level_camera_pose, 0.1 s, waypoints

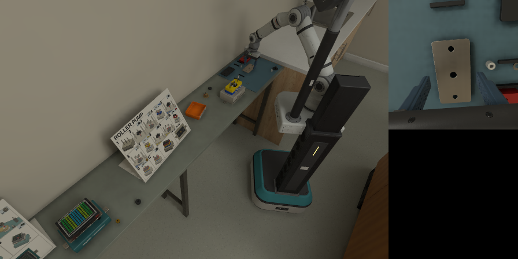R 427 1029 1553, 0 100 0, -78 0 63, 72. Base. Camera 1947, 0 75 66, 100 0 0
R607757638500600500422500563072 B500500500

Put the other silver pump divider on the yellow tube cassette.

R606760638500600500423500564072 B500500499
